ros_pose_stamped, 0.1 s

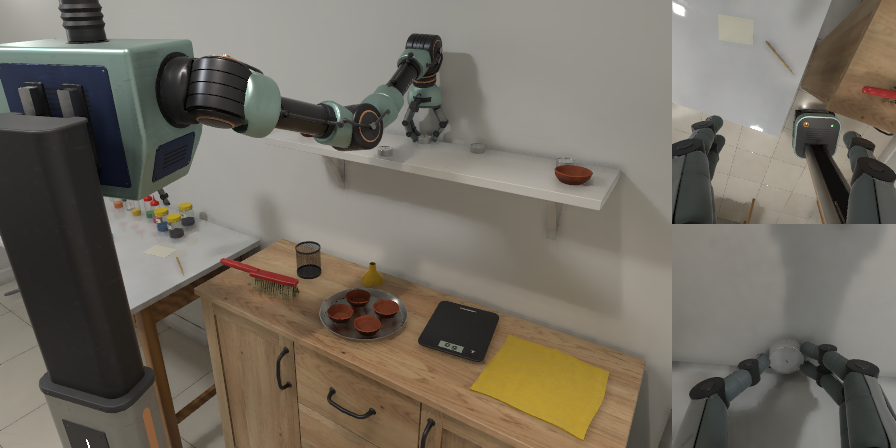R 663 -489 480, 24 -3 -97, 13 99 0, 31, tips 0 -23 145, 12 26 147, -12 25 147. L 482 335 273, 0 0 -100, 0 -100 0, 126, tips 0 75 145, 12 -74 147, -12 -74 147. Base. Camera -648 -700 834, 85 31 -43, 33 -94 -2
right_pose: {position: {x: 0.6626, y: -0.4892, z: 0.4801}, orientation: {x: 0.063, y: 0.991, z: -0.008, w: 0.120}}
right_gripper: {position: 0.0313}
right_thumb: {thumb_x: 0.0000, thumb_y: -0.0233, thumb_z: 0.1453}
right_index: {index_x: 0.0115, index_y: 0.0256, index_z: 0.1465}
right_middle: {middle_x: -0.0115, middle_y: 0.0246, middle_z: 0.1467}
left_pose: {position: {x: 0.4820, y: 0.3348, z: 0.2735}, orientation: {x: 1.000, y: 0.000, z: -0.001, w: 0.000}}
left_gripper: {position: 0.1261}
left_thumb: {thumb_x: 0.0000, thumb_y: 0.0751, thumb_z: 0.1454}
left_index: {index_x: 0.0115, index_y: -0.0741, index_z: 0.1465}
left_middle: {middle_x: -0.0115, middle_y: -0.0741, middle_z: 0.1465}
base: {forward: 0.0000, left: 0.0000, turn_left: 0.000}

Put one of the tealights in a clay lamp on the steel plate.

right_pose: {position: {x: 0.6620, y: -0.4890, z: 0.4829}, orientation: {x: 0.063, y: 0.991, z: -0.008, w: 0.120}}
right_gripper: {position: 0.0165}
right_thumb: {thumb_x: 0.0000, thumb_y: -0.0183, thumb_z: 0.1443}
right_index: {index_x: 0.0115, index_y: 0.0215, index_z: 0.1459}
right_middle: {middle_x: -0.0115, middle_y: 0.0206, middle_z: 0.1460}
left_pose: {position: {x: 0.4819, y: 0.3346, z: 0.2735}, orientation: {x: 1.000, y: 0.000, z: -0.001, w: 0.000}}
base: {forward: -0.0001, left: -0.0001, turn_left: 0.000}
